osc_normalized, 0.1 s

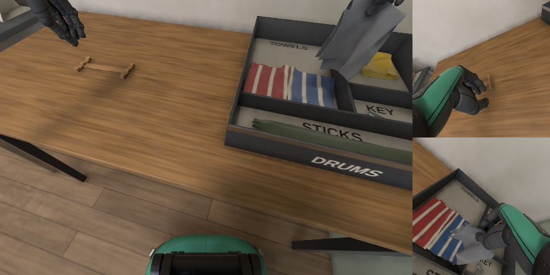R 581 -329 256, 0 0 -100, 97 -23 0, 0, tips 14 39 124, 19 53 126, 4 51 125, -13 47 122, -28 49 109. L 578 294 203, 6 -17 -98, -100 1 -7, 14, tips 15 -32 124, 21 -61 125, 4 -62 125, -12 -62 122, -28 -64 110. Base. Head 0 43. Camera 181 -1 387, 55 0 -83, 0 -100 0

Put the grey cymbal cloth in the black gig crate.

[0.002, -0.002, 0.000, 0.000, 0.000, 0.000, 0.99, 0.000, 0.000, 0.000, 0.000, 0.000, 0.000, 0.000, 0.000, 0.000, 0.000, 0.000, 0.000, 0.000, 0.000, 0.000, 0.000, 0.000, 0.000, 0.000, 0.000, 0.000, 0.71, 0.000, 0.000, 0.000, 0.000, 0.000, 0.000, 0.000, 0.000, 0.000, 0.000, 0.000, 0.000, 0.000, 0.000, 0.000, -0.007, -0.038, 0.002, 0.000, 0.000]
